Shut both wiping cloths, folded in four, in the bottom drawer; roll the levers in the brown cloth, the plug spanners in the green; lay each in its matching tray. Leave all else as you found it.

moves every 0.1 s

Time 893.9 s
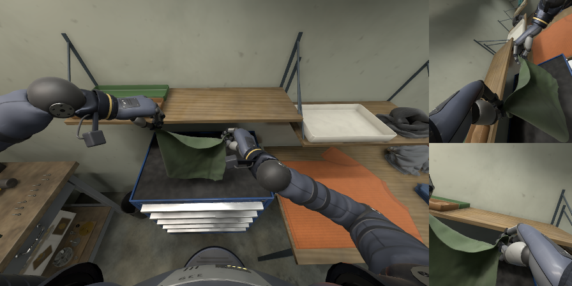C548 R504595336452575545510453588000t519564616i524573626m504543623r487547621l472549609e596606276 L448575336505595531417521449000t511457625i520450625m505448626r487453622l473451609e360550266 E500549

R503500500496498491500 L500510501497489497500
R502500500496498492500 L500510502497489498500e500499503
R501501500496497492500 L500510502497489498500
R501501500495497492500 L500510501498489498500
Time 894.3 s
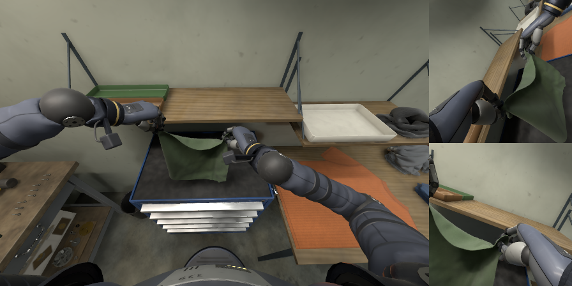C548 R505595335462584538500459591000t519564616i524573626m504543623r487547621l472549609e595602281 L448580336504596527429522433000t512457625i520450625m505448626r487453622l473451609e361550266 E500549

R502501500495497491500 L501511501498489498500
R502501500496497491500 L500510502497488498500
R502501499496497492500 L500509502497488497500
R501501499496497492500 L499509502497489497500
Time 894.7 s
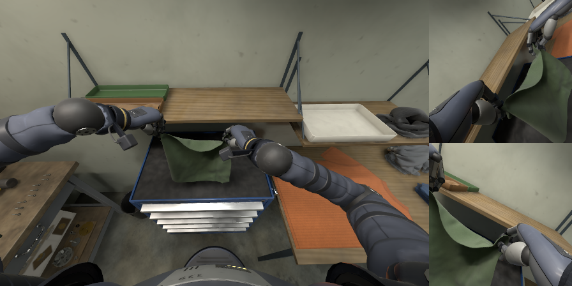C548 R506596335471591531491465593000t519564616i524573626m504543623r487547621l472549609e594598286 L448585337504597524442521421000t512457625i520450625m505448626r487453622l473451609e361552268 E500549

R501501500496497492500 L499510501498489498500
R501501500496498491500 L500510501498489498500
R502501500496498491500e496489512 L500509502497489498500
R502502500496497492500 L499509502497489498500
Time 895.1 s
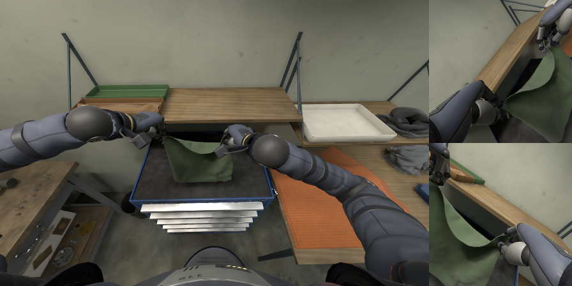C548 R507597335481595525485472595000t519564616i524573626m504543623r487547621l472549609e592594291 L448588337503598521455521413000t512457625i520450626m505448626r487453622l473451609e363554271 E500549

R503502500496497492500 L499510502497489498500
R502501500496497492500 L499510501498490498500
R501500500497498493500 L499508501498491498500
R501501500498498495500 L499506501498493498500
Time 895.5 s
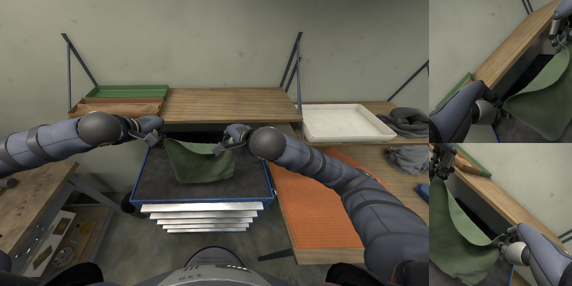C548 R508598335492598519477480595000t519564616i524573626m504543623r487547621l472549609e590591294 L447593338504598517471518406000t512457625i520450626m505448626r487453622l473451609e364556274 E500549

R501501500498499496500 L500505501499495499500
R501500500 L500503500499497500500
hold
hold
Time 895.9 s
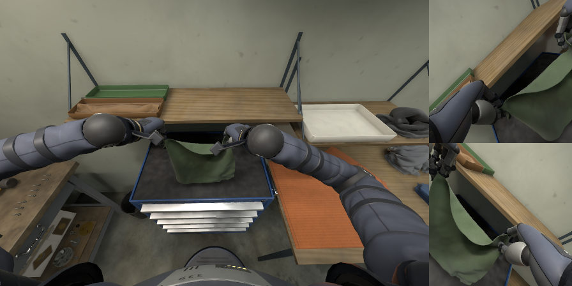C548 R509598334495598517476482595000t519564616i524573626m504543623r487547621l472549609e590590295 L447595338504599516476516404000t512457625i520450626m505448626r487453622l473451609e365557275 E500549

hold
hold
hold
hold
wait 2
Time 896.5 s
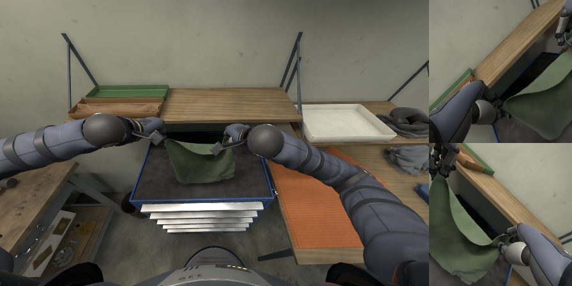C548 R509598334495598517476482595000t519564616i524573626m504543623r487547621l472549609e590590295 L447594338504599516476516404000t512457625i520450626m505448626r487453622l473451609e365556275 E500549

hold
hold
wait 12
R500502500 L500501500501498499500
R500504500 L500502501501497499500
